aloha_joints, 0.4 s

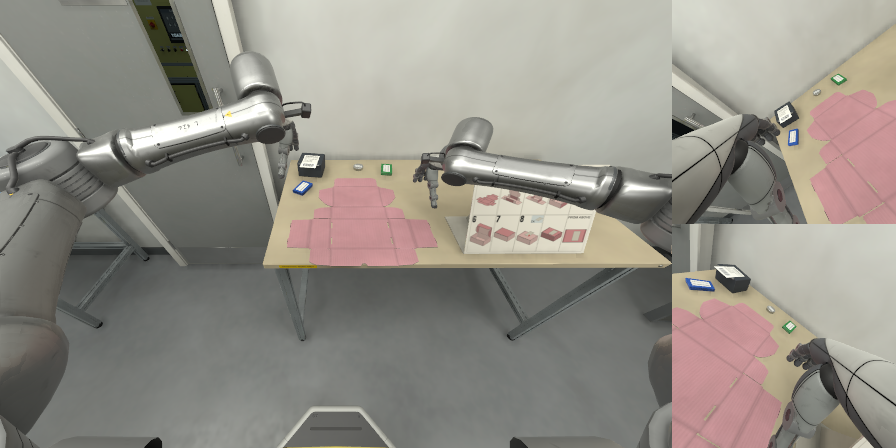R joints 69 66 -71 107 58 -65 63, 711 -280 203, -7 0 -100, 100 0 -7, 104, tips 7 -21 128, 25 124 128, 7 125 128, -11 127 123. L joints 77 50 -59 110 59 -89 72, 696 126 320, -4 1 -100, -100 0 4, 104, tips 7 27 126, 25 -128 125, 7 -128 126, -11 -127 122. Torso joints 816. Base. Head 0 45. Camera 138 -1 636, 70 0 -71, 0 -100 0
[1.348, 0.873, -1.029, 1.915, 1.022, -1.561, 1.256, 1.00, 0.007, 0.027, 0.126, 0.025, -0.128, 0.125, 0.007, -0.128, 0.126, -0.011, -0.127, 0.122, 1.199, 1.147, -1.234, 1.866, 1.008, -1.141, 1.105, 1.00, 0.007, -0.021, 0.128, 0.025, 0.124, 0.128, 0.007, 0.125, 0.128, -0.011, 0.127, 0.123, 0.816, 0.000, 0.000, 0.000, 0.000, 0.784]

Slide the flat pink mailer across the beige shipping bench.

[1.239, 0.806, -1.135, 1.818, 0.869, -1.415, 1.261, 1.00, 0.009, 0.013, 0.131, 0.025, -0.118, 0.132, 0.007, -0.118, 0.132, -0.011, -0.119, 0.129, 1.126, 1.070, -1.281, 1.728, 0.920, -1.026, 1.086, 1.00, 0.009, -0.011, 0.133, 0.025, 0.114, 0.133, 0.006, 0.116, 0.133, -0.011, 0.117, 0.130, 0.816, 0.000, 0.000, -0.001, 0.000, 0.784]
